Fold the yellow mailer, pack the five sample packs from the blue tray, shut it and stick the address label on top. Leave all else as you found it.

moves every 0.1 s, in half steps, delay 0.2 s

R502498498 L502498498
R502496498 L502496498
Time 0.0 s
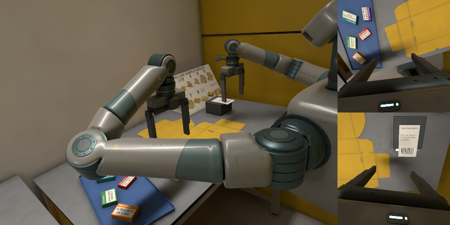C523 R574611555500600500580500560128e650579541 L491601438500600500580500560128e445571378

R502492498e496494500 L502492498e500496502
R502484498e496486500 L502484498e500488502
R500474498e496476500 L502474498e500478502
R502464498e496468500 L502466498e500470502
R502456498e496462500 L500458498e500462502
R502450498e496454500 L500450500e500454502
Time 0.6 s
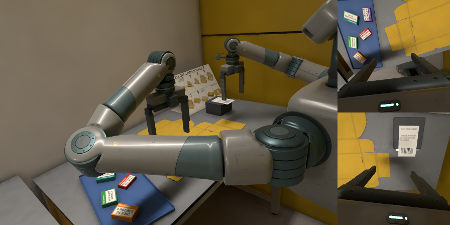C523 R574608555500600500580500560128e650577542 L491598438500600500580500560128e445569378

R500442498e494450500 L502442500e500450504
R500444500e494450500 L502442498e500452506
R500442500e494450500 L502444498e500452504
R502448498e496452500 L502448498e500454504
R502446498e496450500 L502448498e500452502
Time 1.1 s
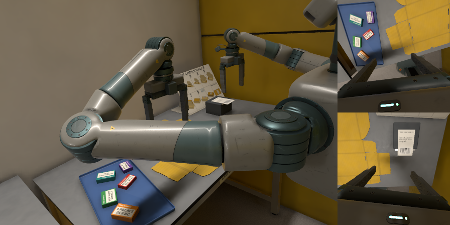C523 R574597556500600500580500560128e650567542 L491587439500600500580500560128e445559378

R502450498e496452500 L502450498e500454502
R502452498e496454500 L502452498e500454502
R502448498e496450500 L502446498e500450502
R500448498e496450500 L502446498e500450502
R500446498e496450500 L502448498e500452502
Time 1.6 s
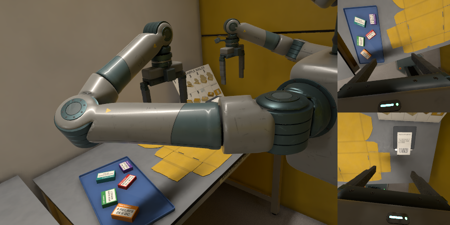C523 R574587555500600500580500560128e650556542 L491577438500600500580500560128e445548378

R502450498e496454500 L502450498e500456504
R502450498e496452500 L500450498e500454502
R502448498e496450500 L500446498e500452502
R502450498e496452500 L502450498e500452502
R502446498e496448500 L502446498e500450502
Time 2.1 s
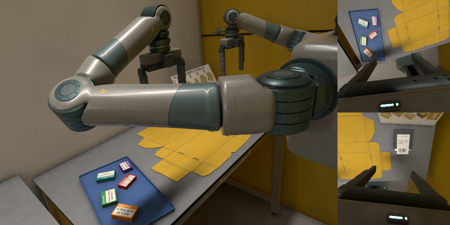C523 R574576556500600500580500560128e650545542 L491566438500600500580500560128e445538378

R502446498e496450500 L502448498e500452502
R500448498e496452500 L502450498e500454502
R500450498e494454500 L502452498e500456504
R500448498e494450500 L502446500e500452504
R502452498e496456500 L502452500e500456504
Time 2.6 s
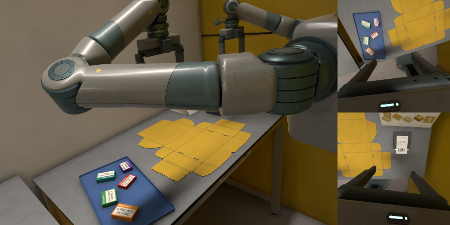C523 R574565556500600500580500560128e650535542 L491555438500600500580500560128e445527378

R502452498e496456500 L502452498e500456502
R502452498e496456500 L502454498e500458502
R502458498e496460500 L502458498e500460502
R502456498e496458500 L502456498e498460502
R502452498e496454500 L502452498e500456504
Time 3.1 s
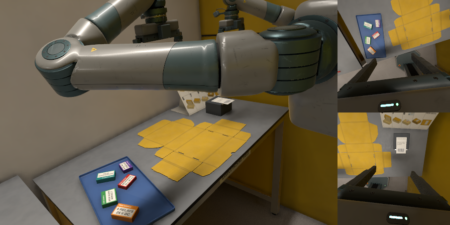C523 R574555556500600500580500560128e650525542 L491545439500600500580500560128e445517378

R502444498e496448500 L502446498e500450502
R502446498e496450500 L502446498e500452504
R502446498e496450500 L502446498e500452504
R502444498e494448500 L502444498e500450504
R502446498e496446500 L502446498e500448502
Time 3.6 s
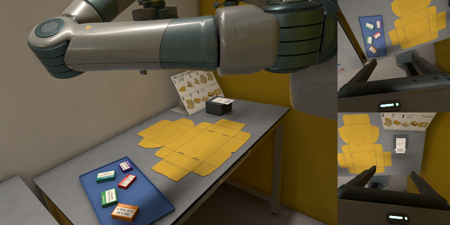C523 R574545556500600500580500560128e650515542 L491535439500600500580500560128e445507378

R502442498e494444500 L502442498e500446502
R502446498e496448500 L502446498e500448502
R502442498e494446500 L502442498e500446502
R500444496e494446500 L502444498e500448502
R500448498e494450500 L502448498e500452502
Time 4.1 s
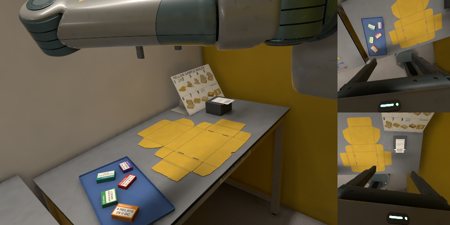C523 R574534556500600500580500560128e650503541 L491524439500600500580500560128e445495378

R502450498e494454500 L502452498e500458504
R502454498e496456500 L502454498e500458504
R502456498e498456500 L502456498e500456502
R502464498e498460500 L502462498e498462498
R502470498e498470500 L502472496e500470500
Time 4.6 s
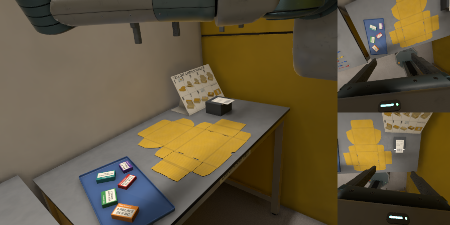C523 R574523556500600500580500560128e650492542 L491513439500600500580500560128e445485378

R502480498e496478500 L502480498
Re494490500
R502494498
hold
hold
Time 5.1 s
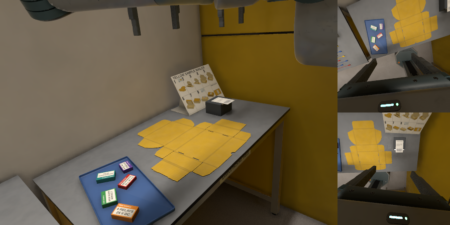C523 R574519556500600500580500560128e650486541 L491509439500600500580500560128e445478378

L502498496
hold
hold
B502495503
B506484511
B511471519
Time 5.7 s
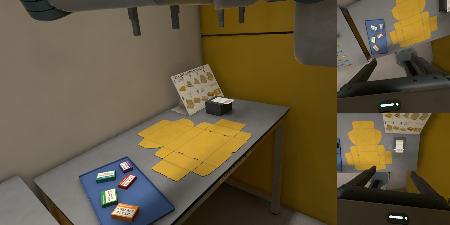C523 R574519555500600500580500560128e650486541 L491509438500600500580500560128e445478378

B512467522
B510473517
B505486508
hold
hold
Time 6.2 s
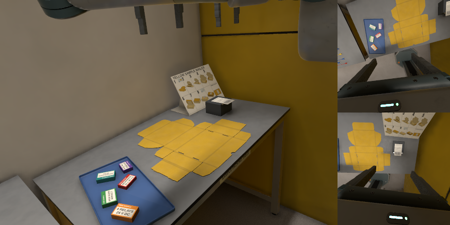C523 R572519566500600499577500564128e648486555 L496509444500600500577500564128e453478380

hold
hold
hold
hold
hold
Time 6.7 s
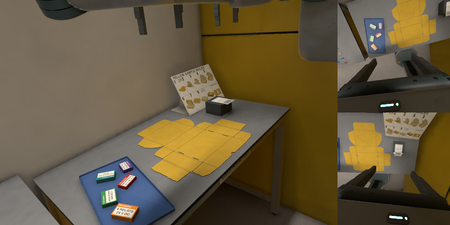C523 R570518563500600500576499565128e648486556 L495509441500600501576499565128e453478379

hold
hold
hold
hold
hold
